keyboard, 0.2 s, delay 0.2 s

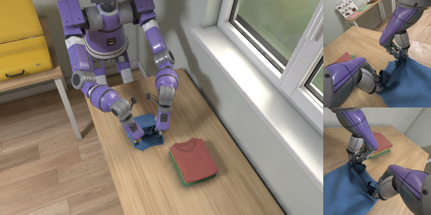R -90 1130 739, -12 96 27, 70 27 -66, 0, tips 15 37 126, 19 52 126, 4 53 125, -12 47 122. L 18 1127 782, -12 96 27, -2 -27 96, 1, tips 17 -35 126, 24 -50 125, 4 -52 125, -12 -47 122. Base. Camera 2013, 3 77 63, 100 -3 0

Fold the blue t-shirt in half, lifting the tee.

R> d2 f2 s5 x1 thumb -2 -11 5 index 1 9 4 middle 0 7 2 ring -1 7 1 L> d2 f2 s6 k1 x1 thumb -1 9 3 index 1 -9 3 middle -1 -6 1 ring -1 -8 1
